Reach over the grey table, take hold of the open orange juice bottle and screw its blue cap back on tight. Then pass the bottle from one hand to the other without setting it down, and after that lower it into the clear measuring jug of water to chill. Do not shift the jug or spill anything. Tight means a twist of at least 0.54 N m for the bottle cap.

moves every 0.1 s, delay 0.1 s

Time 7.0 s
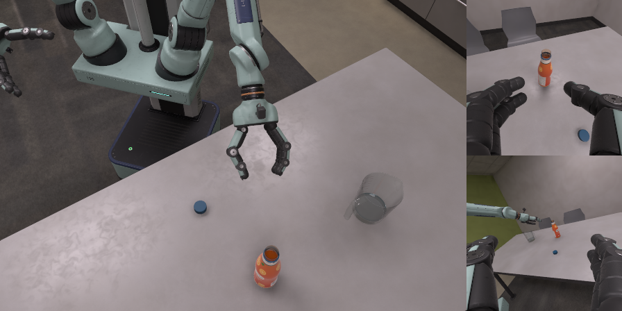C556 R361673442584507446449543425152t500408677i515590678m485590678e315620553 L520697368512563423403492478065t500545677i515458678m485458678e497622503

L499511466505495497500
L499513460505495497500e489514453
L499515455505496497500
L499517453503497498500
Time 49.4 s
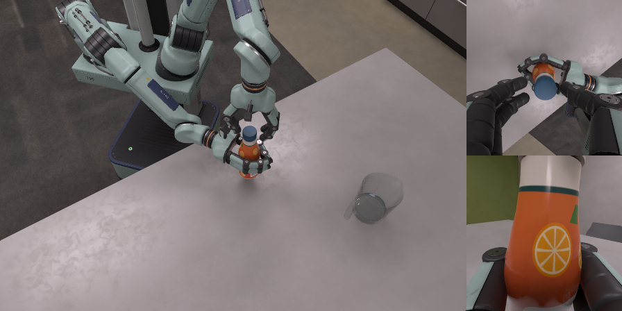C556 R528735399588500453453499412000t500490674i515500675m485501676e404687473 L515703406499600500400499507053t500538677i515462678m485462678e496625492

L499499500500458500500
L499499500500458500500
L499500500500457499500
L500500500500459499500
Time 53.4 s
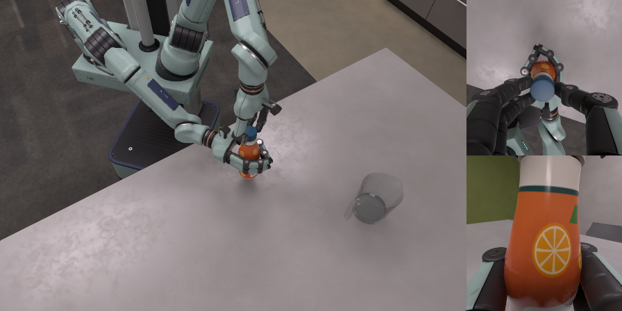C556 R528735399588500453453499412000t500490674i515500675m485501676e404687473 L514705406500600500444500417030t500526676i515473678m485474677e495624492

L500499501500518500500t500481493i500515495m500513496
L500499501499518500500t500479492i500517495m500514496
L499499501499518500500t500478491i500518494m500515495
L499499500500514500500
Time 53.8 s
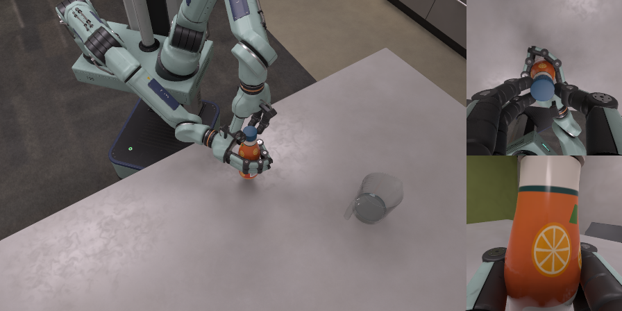C556 R528735399588500452452499412000t500490674i515500675m485501676e404686474 L514705406500600500425499433030t500526676i515473678m485475677e495624493

L500499500500510500500
L500499500500508500500
L499499501500508500500
R500499500501500501500 L500499500500500500500
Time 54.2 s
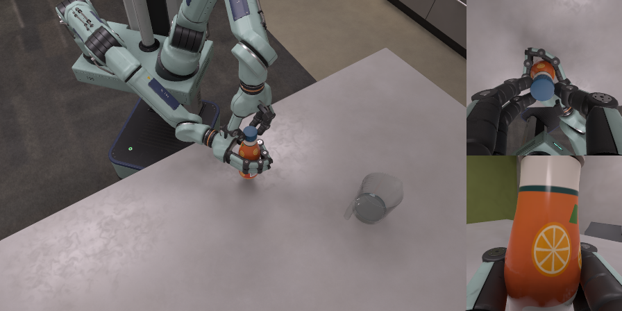C556 R528735399588501452452499412000t500490674i515500675m485501676e405686474 L514705407500600500418500443030t500526676i515472678m485476677e495624493

L500500500
hold
R499498501500498500500
hold
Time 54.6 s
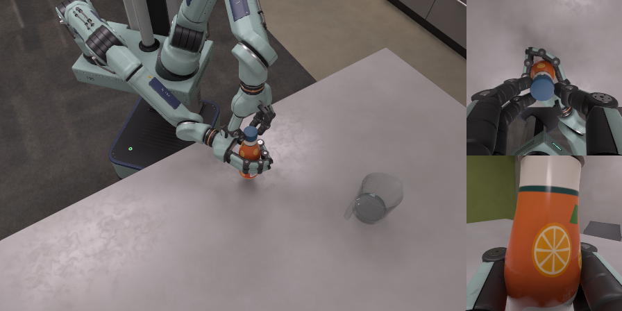C556 R528735399587501451451499413000t500490674i515500675m485501676e405686474 L514705406500600500419500441029t500526676i515472678m485476677e495624492

Lt500482493i500516495m500512496
L499499501t500492498i500507499m500505499
L499498500t500501500i500500501m500499500
R499499501500498500500 L500497500i500499500
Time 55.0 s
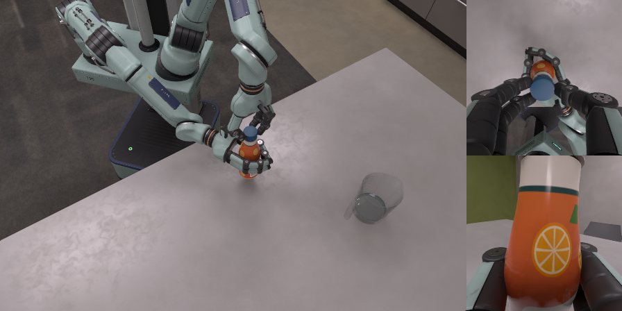C556 R528735399587501451451499413000t500490674i515500675m485501676e405686474 L514705407500600500419500441031t500527676i515471679m485475678e495624493

Lm500499500
L500498500t500500499i500500499
L499497501t500501499i500498499m500498499
L499498502498500499500t500506500i500494500m500493500
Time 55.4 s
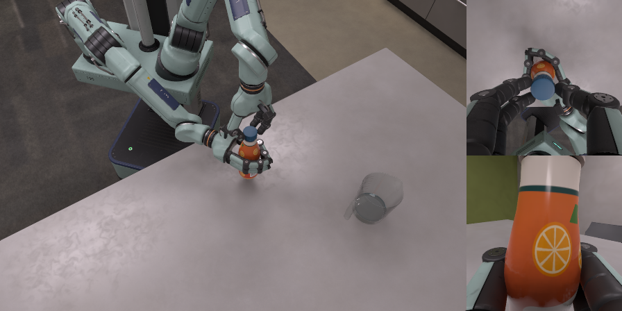C556 R528735399588500452452499412000t500490674i515500675m485501676e404686474 L514704406500600500418500442035t500529676i515470678m485473678e495624493

L498499503496500497500t500511500i500491500m500488500
R500498500 L497495504493500495500t500514500i500489500m500487500
L495489506490501493500t500511500i500490500m500489500
L495487508487501491500i500494500
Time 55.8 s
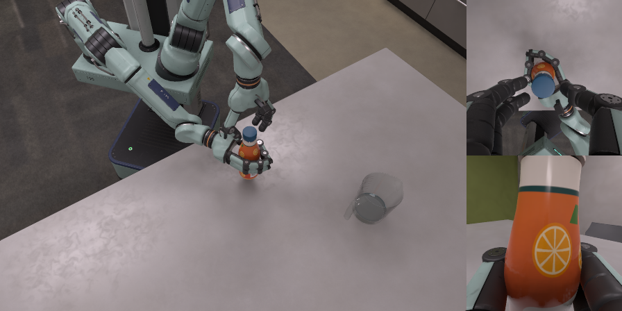C556 R528735399588500453453499412000t500490674i515500675m485501676e404687474 L513702408506599490418500443060t500542676i515460678m485460677e495621502

R499498501501501501500 L495489510486500490500m500497501
L494495510484500489500
L493501510483501488500
L492504511483501488500
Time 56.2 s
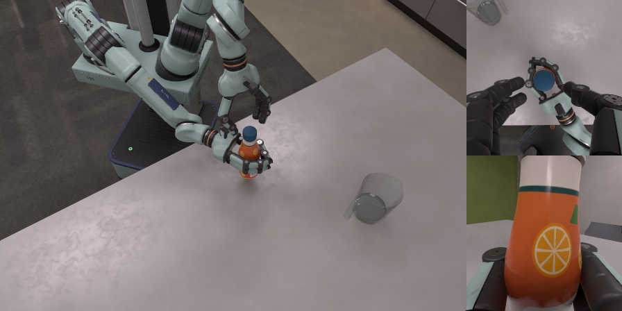C556 R528735399588500452452500412000t500490674i515500675m485501676e405686474 L512700411520594471418500443065t500544676i515457678m485457678e496619516

L493505511483501488500
L494506510484500489500
L494506509485500490500
L494506507487501491500
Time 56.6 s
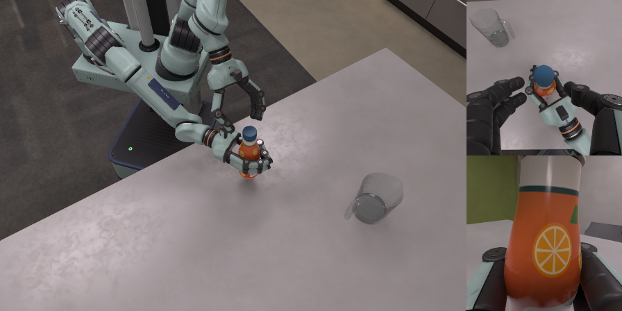C556 R528735399588500452452500412000t500490674i515500675m485501676e405686474 L510702414534579450417500444065t500544676i515457678m485457678e497619532

L495505507489501492500
L497504505493500495500
L498502502496500497500
L499501501498500499500
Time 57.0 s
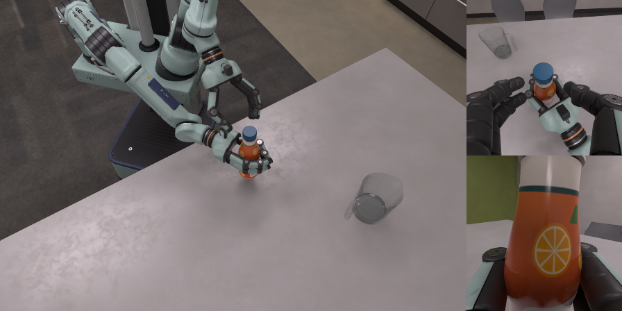C556 R528735399588500452452500412000t500490674i515500675m485501676e405686474 L508704416541568439417501445065t500544676i515457678m485457678e495619538

hold
hold
L500499500
Lt500499501i500501500m500501500
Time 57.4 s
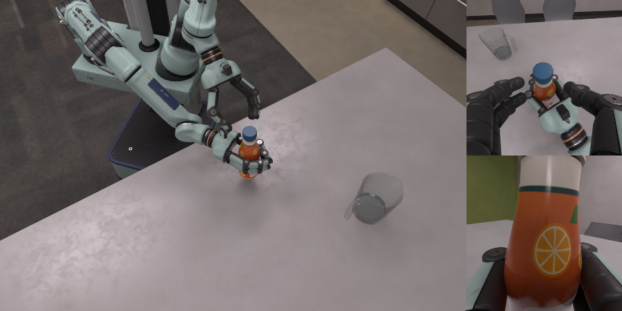C556 R528735399588500452452500412000t500490674i515500675m485501676e405686474 L508704416541567438417500445065t500544676i515457678m485457678e495619538

L501502498t500496501i500504500m500505500
L503506495t500495500i500505500
L504507494t500495500i500505500m500505500
L504505496t500495500i500505500m500506500
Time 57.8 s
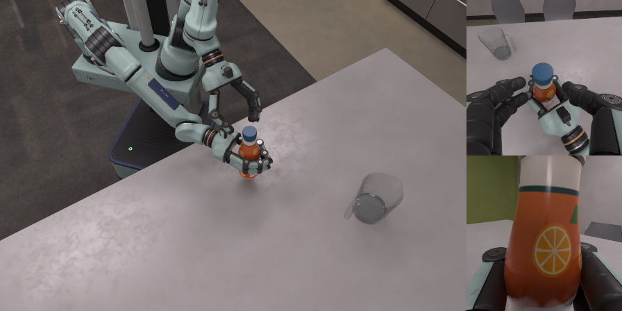C556 R528735399588500452452500412000t500490674i515500675m485501676e405686474 L509705415541567438417500445058t500541677i515460678m485461678e495619536

L502503497t500495500i500505500m500506500
L502503497t500495500i500505500m500506500
L502503497499499500500t500495500i500505500m500506500e509503495
L502503497t500495500i500505500m500506500e517506495
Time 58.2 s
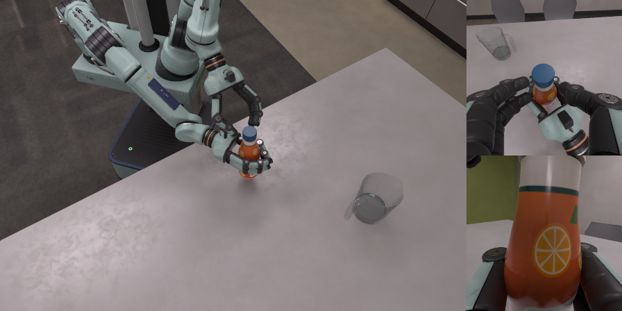C556 R528735399588500452452500412000t500490674i515500675m485501676e405686474 L510707413541567438417500444046t500535677i515466678m485467678e495619534

L502504496t500495500i500505500m500506500e519507494
L502504496t500495500i500505500m500506500e517507494
L502503497t500495500i500505500m500506500e517507494
L503504497t500495500i500501500m500506500e517507493
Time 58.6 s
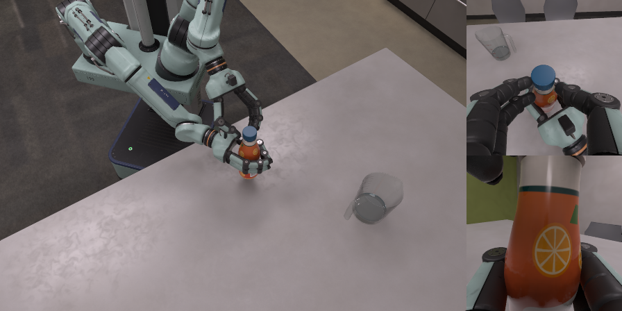C556 R528735399588500452452500412000t500490674i515500675m485501676e405686474 L511709412542567438417500444034t500529677i515471678m485474678e502621531

L502505496t500495500i500499500m500506500e516507493
L502505496t500499500m500506500e514507493
L503504496t500501500m500506500e513507493
L503504496m500502500e513507493
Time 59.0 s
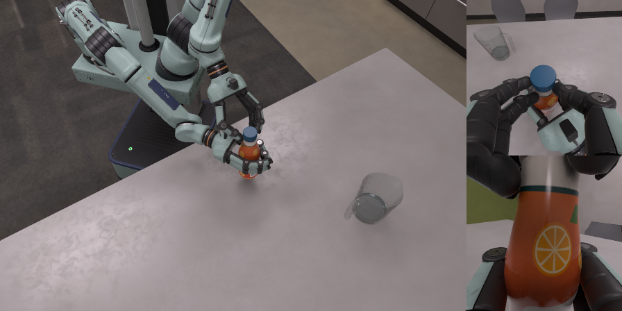C556 R528735399588501452452500412000t500490674i515500675m485501676e405686474 L512711410542567438417500444028t500525677i515470678m485480679e509624528

L503505495t500492498i500506499m500506498e514508492
L503505495t500486496i500509498m500510496e512508491
L502504496t500490497i500506498m500507497e506505494
Lm500509497e501501497
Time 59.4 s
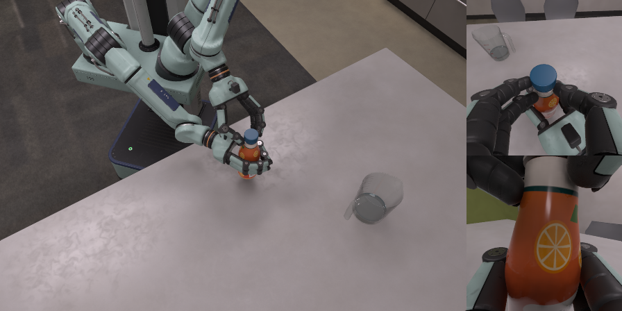C556 R528736399588501452452500412000t500490674i515500675m485501676e404687473 L513712408542567439417500444028t500525677i515472678m485479679e515628526

hold
Lt500491497i500507498m500510497
hold
hold
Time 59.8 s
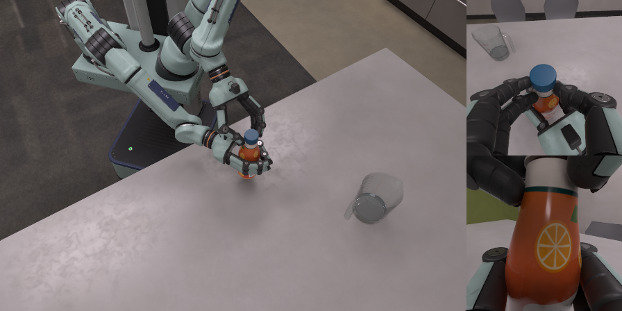C556 R528736399588501452452500412000t500490674i515500675m485501676e404687473 L513713408542567439417500444028t500525676i515471678m485478678e515628525

R500495502
hold
Lt500490497i500508498m500512496
hold
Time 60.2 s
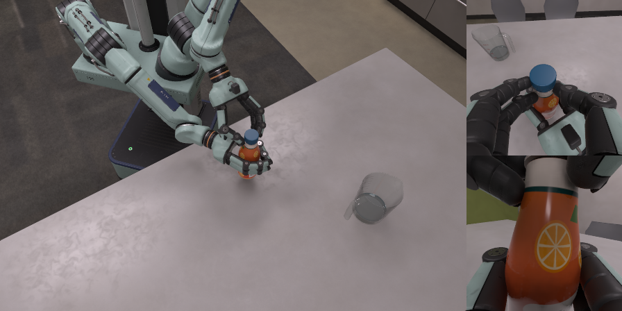C556 R528736399588500452452500412000t500490674i515500675m485501676e404687473 L513713408542567439417500444028t500525676i515471678m485478678e515628525

Lt500488496i500509498m500513496
hold
Lt500487496i500510498m500514496
Lt500486495i500510497m500515495
hold
Lt500484495i500512497m500516495
hold
Lt500483494i500513496m500517494
R500496502499501501500t500511496i500493497m500493497
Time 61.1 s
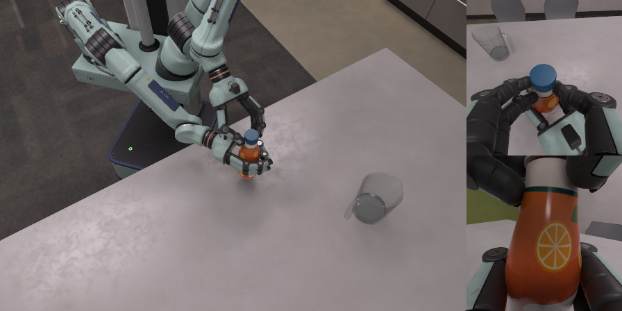C556 R528736399588500452452500412000t500490674i515500675m485501676e404687473 L513713408542567438417500444027t500524676i515472678m485478678e515628525

Rt500502499i500499499m500499499 Lt500482493i500514495m500519493
Rt500499500i500501500m500501500
Lt500480493i500515496m500520493
Rt500500499m500501500
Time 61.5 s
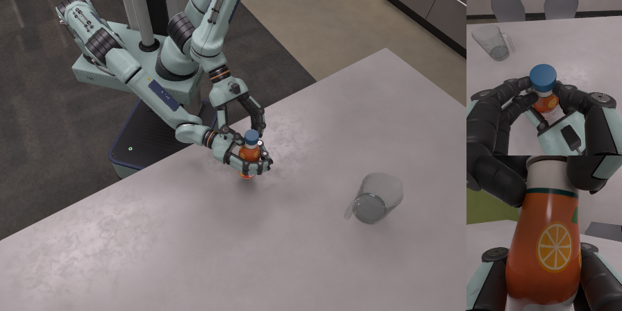C556 R528736399588500452452500412000t500488675i515502676m485502676e405687474 L513713408542567438417500444027t500524676i515472678m485478678e515628525

Rt500500499i500501500 Lt500479492i500516495m500521492
Rt500497500i500504500m500503500
Rt500490501i500514501m500513501
Rt500484502i500521502m500518501
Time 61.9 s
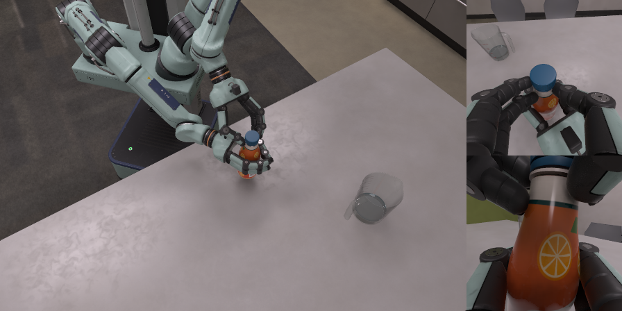C556 R528735399588500452452499412000t500486674i515503676m485504676e405686474 L514713408542567439417500444026t500524676i515472678m485479678e515628525

Rt500483502i500520502m500522501
R499501500500500500500t500486501i500516501m500526500
Rt500489501i500512501m500516501 Lt500480492i500517494
Rt500490500i500512500m500510501 Lt500480492i500519494m500516494
